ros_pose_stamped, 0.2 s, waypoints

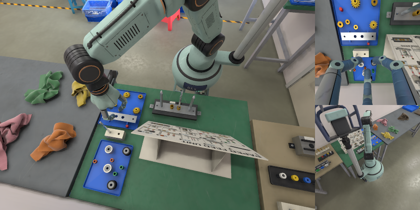R 396 -347 971, 0 1 -100, 51 86 1, 29, tips 0 -23 147, 20 11 146, -20 11 147. Base. Camera 617 -118 1484, -47 -11 -88, -18 98 -3
pose: {position: {x: 0.3956, y: -0.3468, z: 0.9705}, orientation: {x: -0.262, y: -0.965, z: -0.004, w: 0.003}}
gripper: {position: 0.0292}
thumb: {thumb_x: 0.0000, thumb_y: -0.0228, thumb_z: 0.1465}
index: {index_x: 0.0196, index_y: 0.0111, index_z: 0.1462}
middle: {middle_x: -0.0195, middle_y: 0.0113, middle_z: 0.1465}
base: {forward: 0.0000, left: 0.0000, turn_left: 0.000}

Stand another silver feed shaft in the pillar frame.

pose: {position: {x: 0.4279, y: -0.3840, z: 0.9625}, orientation: {x: -0.262, y: -0.965, z: -0.002, w: -0.002}}
gripper: {position: 0.0294}
thumb: {thumb_x: 0.0000, thumb_y: -0.0229, thumb_z: 0.1465}
index: {index_x: 0.0197, index_y: 0.0110, index_z: 0.1462}
middle: {middle_x: -0.0194, middle_y: 0.0120, middle_z: 0.1465}
